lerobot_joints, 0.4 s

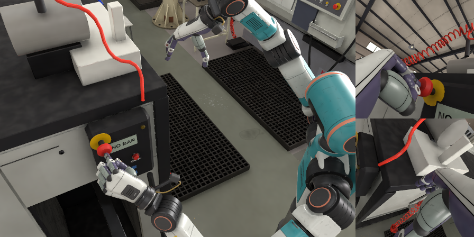R joints 140 1 -85 39 94 -103 39, 505 16 1766, 0 0 -100, 100 0 0, 93, tips 15 -10 122, 21 103 119, 4 105 123, -13 105 119, -28 102 98. L joints 43 40 -5 101 27 -19 70, 637 314 1620, 81 -58 6, -36 -58 -73, 0, tips 21 -45 80, 18 -50 119, 6 -37 87, -9 -32 78, -19 -32 71. Torso joints 680. Camera 305 750 2262, 21 -69 -70, -96 -30 0
{"right_j1.pos": 140.1, "right_j2.pos": 0.6, "right_j3.pos": -84.8, "right_j4.pos": 38.6, "right_j5.pos": 94.1, "right_j6.pos": -103.4, "right_j7.pos": 39.1, "right_grip.pos": 100, "right_thumb_x.pos": 14.8, "right_thumb_y.pos": -9.7, "right_thumb_z.pos": 122.0, "right_index_x.pos": 21.3, "right_index_y.pos": 103.4, "right_index_z.pos": 119.1, "right_middle_x.pos": 3.9, "right_middle_y.pos": 105.1, "right_middle_z.pos": 122.9, "right_ring_x.pos": -12.6, "right_ring_y.pos": 105.4, "right_ring_z.pos": 119.5, "right_little_x.pos": -28.3, "right_little_y.pos": 101.5, "right_little_z.pos": 98.4, "left_j1.pos": 42.5, "left_j2.pos": 40.1, "left_j3.pos": -5.1, "left_j4.pos": 101.2, "left_j5.pos": 26.9, "left_j6.pos": -18.7, "left_j7.pos": 70.2, "left_grip.pos": 0, "left_thumb_x.pos": 21.5, "left_thumb_y.pos": -44.8, "left_thumb_z.pos": 79.9, "left_index_x.pos": 17.6, "left_index_y.pos": -50.1, "left_index_z.pos": 119.4, "left_middle_x.pos": 6.0, "left_middle_y.pos": -36.6, "left_middle_z.pos": 86.9, "left_ring_x.pos": -9.1, "left_ring_y.pos": -31.7, "left_ring_z.pos": 78.3, "left_little_x.pos": -19.4, "left_little_y.pos": -32.4, "left_little_z.pos": 70.5, "t1.pos": 680.2}

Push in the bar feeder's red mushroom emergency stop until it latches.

{"right_j1.pos": 139.9, "right_j2.pos": 0.8, "right_j3.pos": -84.8, "right_j4.pos": 38.5, "right_j5.pos": 94.1, "right_j6.pos": -103.3, "right_j7.pos": 38.8, "right_grip.pos": 100, "right_thumb_x.pos": 14.8, "right_thumb_y.pos": -9.7, "right_thumb_z.pos": 122.0, "right_index_x.pos": 21.3, "right_index_y.pos": 103.4, "right_index_z.pos": 119.1, "right_middle_x.pos": 3.9, "right_middle_y.pos": 105.1, "right_middle_z.pos": 122.9, "right_ring_x.pos": -12.6, "right_ring_y.pos": 105.3, "right_ring_z.pos": 119.5, "right_little_x.pos": -28.3, "right_little_y.pos": 101.5, "right_little_z.pos": 98.4, "left_j1.pos": 44.8, "left_j2.pos": 37.2, "left_j3.pos": -6.6, "left_j4.pos": 99.2, "left_j5.pos": 25.0, "left_j6.pos": -19.1, "left_j7.pos": 69.2, "left_grip.pos": 0, "left_thumb_x.pos": 20.7, "left_thumb_y.pos": -44.7, "left_thumb_z.pos": 79.9, "left_index_x.pos": 17.5, "left_index_y.pos": -49.6, "left_index_z.pos": 119.3, "left_middle_x.pos": 6.1, "left_middle_y.pos": -36.7, "left_middle_z.pos": 87.0, "left_ring_x.pos": -9.1, "left_ring_y.pos": -31.6, "left_ring_z.pos": 78.1, "left_little_x.pos": -19.1, "left_little_y.pos": -32.1, "left_little_z.pos": 70.7, "t1.pos": 680.2}
